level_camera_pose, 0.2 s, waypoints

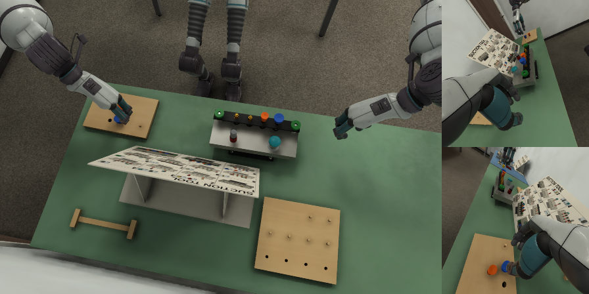R -360 869 461, 0 100 -1, 81 -1 -58, 43, tips 22 27 153, 34 89 155, 9 90 155. L 346 816 364, 0 100 0, 97 0 24, 29, tips 21 -33 153, 33 -82 155, 9 -83 154. Base. Camera 1772, -3 93 36, 100 3 0
R410717365500600499581499442043t500500500i500500500m500500500 L587704341500600500597500524029t500500500i500500500m500500500 B500500500

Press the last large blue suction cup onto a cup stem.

R407722366500600499581500441043 L586704341500600500597500523029i501501500
